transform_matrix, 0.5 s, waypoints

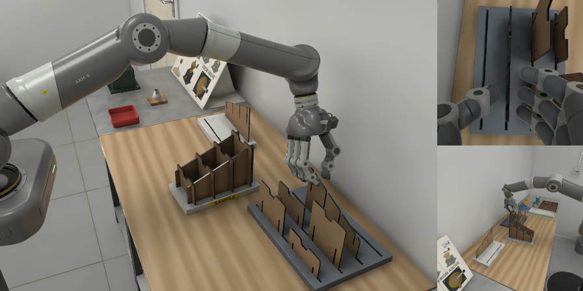R 805 72 154, 10 -41 -90, -96 -26 1, 23, tips 0 -26 176, 30 21 178, 0 20 178, -30 21 178. Camera 415 -767 825, 13 83 -55, 99 -16 -1
matrix: 0.243 -0.964 0.104 0.805 -0.871 -0.264 -0.414 0.072 0.427 0.009 -0.904 0.154; gripper: 0.023; thumb: 0.000 -0.026 0.176; index: 0.030 0.021 0.178; middle: 0.000 0.020 0.178; ring: -0.030 0.021 0.178

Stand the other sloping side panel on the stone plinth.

matrix: 0.243 -0.964 0.105 0.806 -0.871 -0.264 -0.414 0.073 0.427 0.009 -0.904 0.120; thumb: 0.000 -0.027 0.176; ring: -0.030 0.020 0.178
